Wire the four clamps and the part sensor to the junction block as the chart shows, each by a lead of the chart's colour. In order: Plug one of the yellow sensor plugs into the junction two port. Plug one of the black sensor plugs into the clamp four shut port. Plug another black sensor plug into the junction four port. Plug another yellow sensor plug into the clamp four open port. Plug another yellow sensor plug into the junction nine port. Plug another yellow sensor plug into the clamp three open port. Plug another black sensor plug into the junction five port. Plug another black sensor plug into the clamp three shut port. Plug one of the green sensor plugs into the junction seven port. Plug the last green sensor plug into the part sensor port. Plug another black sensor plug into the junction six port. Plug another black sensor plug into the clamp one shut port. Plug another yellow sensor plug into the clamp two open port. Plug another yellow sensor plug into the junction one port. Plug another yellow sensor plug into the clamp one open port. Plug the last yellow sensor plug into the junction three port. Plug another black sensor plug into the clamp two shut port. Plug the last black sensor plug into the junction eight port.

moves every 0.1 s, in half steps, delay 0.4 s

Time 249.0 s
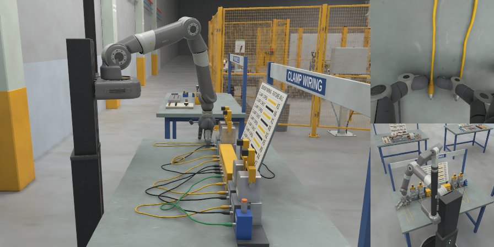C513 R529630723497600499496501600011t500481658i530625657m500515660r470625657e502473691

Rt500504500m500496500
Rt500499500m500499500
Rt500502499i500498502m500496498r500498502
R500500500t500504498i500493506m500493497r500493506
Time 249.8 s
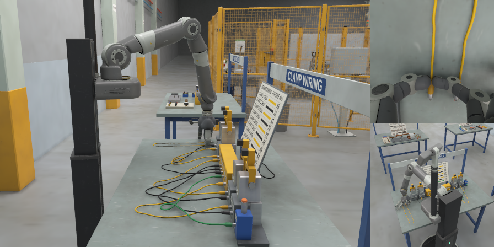C513 R529630723497600499496501600000t500485658i530623659m500509660r470622659e501473691

Ri500492506r500492506
R500500496
R500484496i500495503m500495497r500495503
R498464494496500500500i500497502
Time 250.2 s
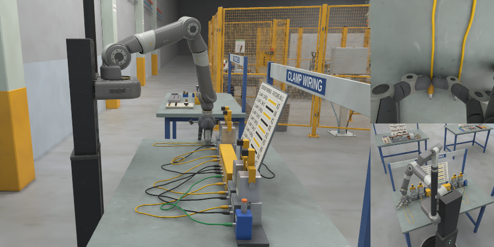C513 R529629723498600499495501600000t500486658i530616664m500509660r470616664e502473691

R489438485494500501500t500504498i500497502m500495497r500496502
R479424472493500503500i500495503m500494497r500494503
R469434448491500504500t500504498i500494504r500492505
R457454427489500505500t500505498i500493504m500493496r500492504
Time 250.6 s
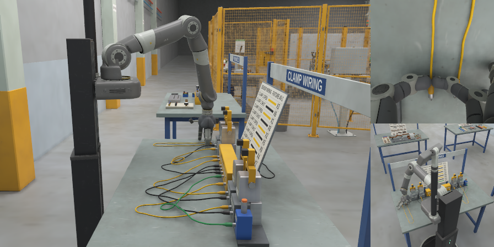C513 R529625722498600499496501600000t500486657i530610668m500508660r470610668e500469690

R452478419487500506500i500494503r500493504
R454496420489500505500i500495502r500494503
R472512431491500504500i500495502
R495520448i500495502m500492496r500497501
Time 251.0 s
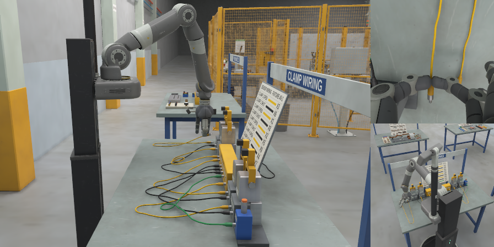C513 R522612712496600493495507600000t500487657i530604672m500508660r470602673e494455686

R514526468496500502500
R525524487
R518514497
hold
